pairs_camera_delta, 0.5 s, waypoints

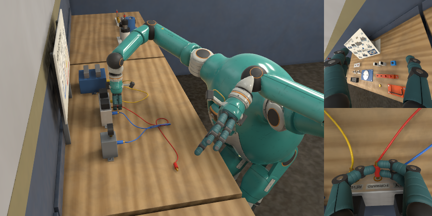R -209 -2 1595, -3 86 51, 18 51 -84, 5, tips 0 -14 130, 12 7 131, -12 10 131. L 111 98 862, -60 75 -28, -13 25 96, 126, tips 0 75 145, 12 -74 147, -12 -74 147. Base. Camera 859, 0 -86 -51

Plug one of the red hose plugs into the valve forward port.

R: position x=-11 y=+1 z=-1 rotation rx=+0.1 ry=-1.8 rz=+0.1 grip=-5 thumb thumb_x=+0 thumb_y=+15 thumb_z=-10 index index_x=+0 index_y=-12 index_z=-8 middle middle_x=+0 middle_y=-13 middle_z=-7 | L: position x=-1 y=+0 z=+0 index index_x=+0 index_y=+0 index_z=+0 middle middle_x=+0 middle_y=+0 middle_z=+0 | base forward=+0 left=+0 turn_left=+0.0
